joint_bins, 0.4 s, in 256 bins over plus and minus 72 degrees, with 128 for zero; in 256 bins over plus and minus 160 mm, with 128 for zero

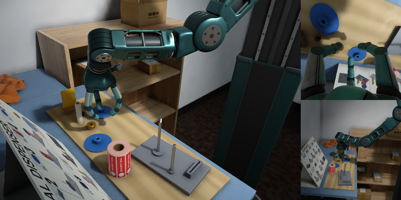R joints 40 34 58 -39 -84 -102, 413 -370 941, -2 3 -100, 46 89 1, 46, tips 0 -34 153, 26 15 153, -26 15 153. Torso joints 827. Camera 827 84 1344, -72 -48 -51, -57 82 4

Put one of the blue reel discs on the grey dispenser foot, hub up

120 128 124 130 145 116 65 128 133 129 131 130 129 126 129 129 128
